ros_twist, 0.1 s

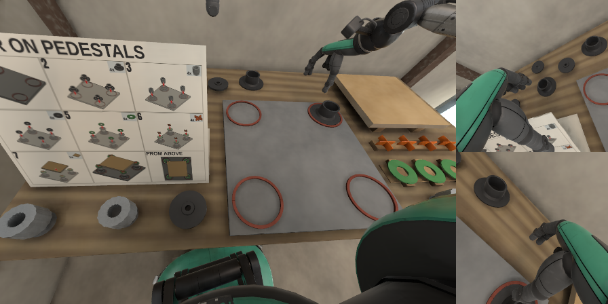R 579 -455 102, -1 0 -100, 100 0 -1, 84, tips 15 -2 124, 24 97 125, 7 97 126, -10 40 66, -21 39 60. L 491 -72 317, 0 0 -100, -100 0 0, 96, tips 15 12 123, 21 -106 124, 4 -106 125, -13 -107 122, -28 -104 102. Base. Head -16 41. Camera 199 -23 370, 51 -21 -83, -26 -96 8

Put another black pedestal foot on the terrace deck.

right_twist: {linear: {x: 0.131, y: 0.103, z: 0.001}, angular: {x: 0.00, y: 0.00, z: 0.00}}
right_gripper: {position: 0.084}
right_thumb: {thumb_x: 0.000, thumb_y: 0.000, thumb_z: 0.000}
right_index: {index_x: 0.000, index_y: 0.000, index_z: 0.000}
right_middle: {middle_x: 0.000, middle_y: 0.000, middle_z: 0.000}
right_ring: {ring_x: 0.000, ring_y: 0.000, ring_z: 0.000}
right_little: {little_x: 0.000, little_y: 0.000, little_z: 0.000}
left_twist: {linear: {x: 0.000, y: 0.000, z: 0.000}, angular: {x: 0.00, y: 0.00, z: 0.00}}
left_gripper: {position: 0.096}
left_thumb: {thumb_x: 0.000, thumb_y: 0.000, thumb_z: 0.000}
left_index: {index_x: 0.000, index_y: 0.000, index_z: 0.000}
left_middle: {middle_x: 0.000, middle_y: 0.000, middle_z: 0.000}
left_ring: {ring_x: 0.000, ring_y: 0.000, ring_z: 0.000}
left_little: {little_x: 0.000, little_y: 0.000, little_z: 0.000}
cmd_vel: {linear: {x: 0.000, y: 0.000}, angular: {z: 0.00}}
head: {pan: 0.00, tilt: 0.00}
